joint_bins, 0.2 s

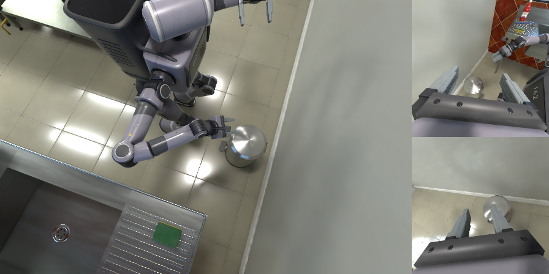R joints 29 95 -25 137 -89 38 26, 400 -256 812, 59 51 -63, 45 -85 -27, 47. L joints 89 34 -25 117 -83 89 15, 356 91 1078, 39 -79 -47, -92 -38 -11, 94. Torso joints 140. Camera 387 -614 1742, -8 28 -96, 94 33 1

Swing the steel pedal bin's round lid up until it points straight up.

111 108 112 122 92 114 138 95 128 128 128 128 128 128 128 255 128
